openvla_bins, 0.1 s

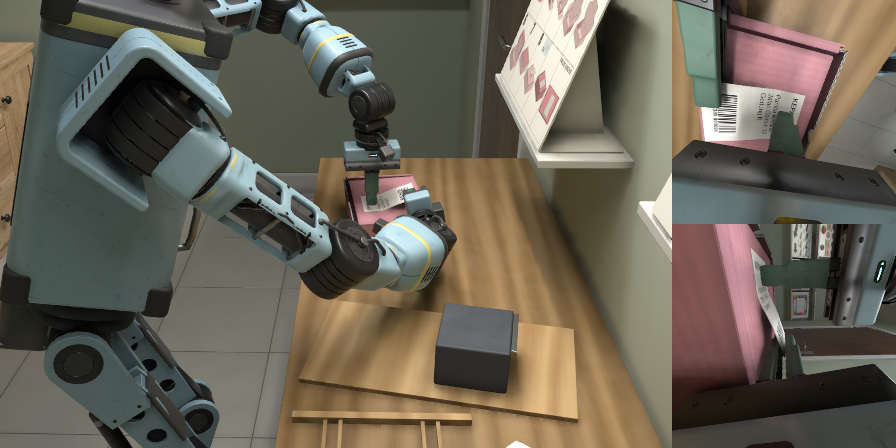R 156 -56 1587, -9 -46 89, -22 -86 -46, 7. L 74 -54 1611, 2 89 46, -100 5 -6, 0. Base. Camera 770, -1 -89 -46

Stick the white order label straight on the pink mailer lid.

128 128 127 128 128 128 21 128 128 128 128 128 128 7 128 128 128
